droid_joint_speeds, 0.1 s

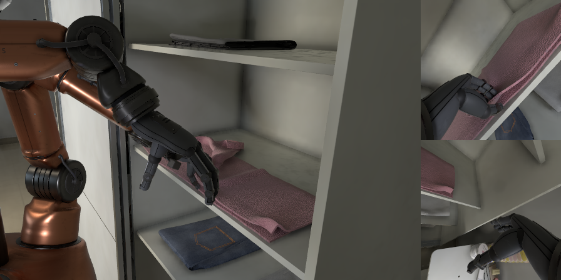R joints -25 3 2 95 -37 60 33, 446 -118 1162, 0 0 -100, 100 0 0, 81, tips 13 -10 103, 18 89 104, 3 90 105, -11 90 102. L joints -96 38 -100 132 -44 21 81, 411 236 1006, 15 15 -98, -71 -67 -21, 19, tips 12 -24 104, 17 -55 105, 3 -56 105, -11 -56 102. Torso joints 12. Camera 567 -532 1373, -17 94 -30, 98 19 3

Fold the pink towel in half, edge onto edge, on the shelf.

[0.00, 0.00, 0.00, 0.00, 0.00, 0.00, 0.00, 0.00, 0.000, 0.000, 0.000, 0.000, 0.000, 0.000, 0.000, 0.000, 0.000, 0.000, 0.000, 0.000, -0.08, 0.01, -0.04, 0.03, 0.02, 0.03, -0.01, 0.62, 0.000, 0.020, 0.000, 0.001, -0.019, 0.000, 0.000, -0.019, 0.000, 0.000, -0.020, 0.000, 0.000]
